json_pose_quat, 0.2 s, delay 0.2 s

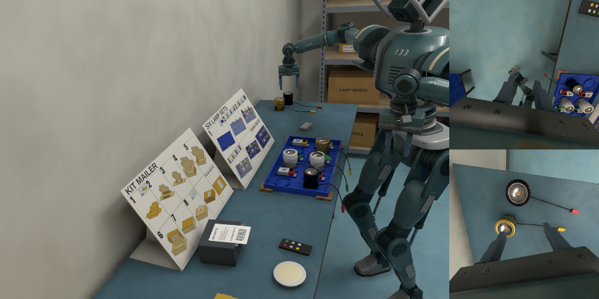R 227 -689 931, 1 0 -100, -96 28 -1, 77. L 310 335 1057, 0 0 -100, 70 -71 0, 39. Base. Camera 968 1135 1605, -16 -87 -47, -97 23 -10
{"right": {"position": [0.227, -0.689, 0.931], "rotation": [0.003, -0.602, 0.799, -0.001], "gripper": 0.077}, "left": {"position": [0.310, 0.335, 1.057], "rotation": [0.001, -0.925, -0.380, 0.000], "gripper": 0.039}, "base": [0.000, 0.000, 0.000]}

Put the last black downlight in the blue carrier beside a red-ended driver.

{"right": {"position": [0.205, -0.749, 0.909], "rotation": [0.001, -0.602, 0.798, -0.003]}, "left": {"position": [0.310, 0.335, 1.058]}}
